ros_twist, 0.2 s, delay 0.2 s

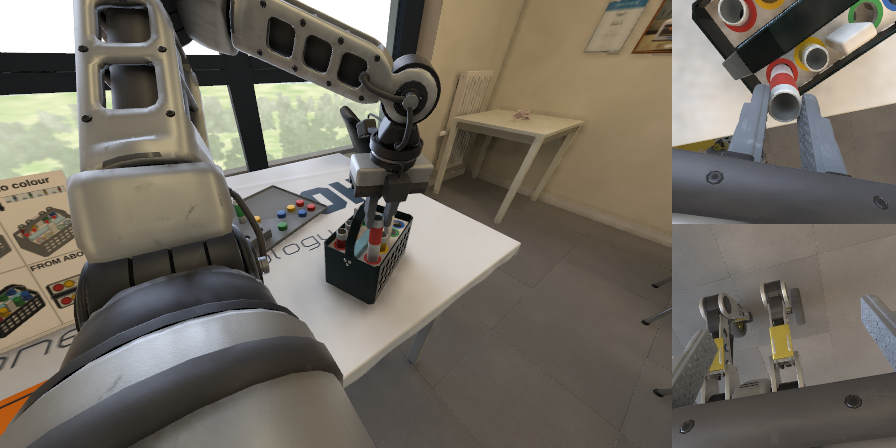R 351 -198 1047, 0 0 -100, 0 -100 0, 110. L 329 317 960, 6 16 -98, 92 -40 -1, 23. Base. Head 58 36. Camera 87 74 1192, 43 69 -59, 85 -53 0

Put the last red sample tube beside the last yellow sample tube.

right_twist: {linear: {x: 0.000, y: 0.000, z: 0.000}, angular: {x: 0.00, y: 0.00, z: 0.00}}
right_gripper: {position: 0.110}
left_twist: {linear: {x: 0.000, y: 0.000, z: -0.098}, angular: {x: 0.00, y: 0.00, z: 0.00}}
left_gripper: {position: 0.000}
cmd_vel: {linear: {x: 0.000, y: 0.000}, angular: {z: 0.00}}
head: {pan: 0.00, tilt: 0.00}
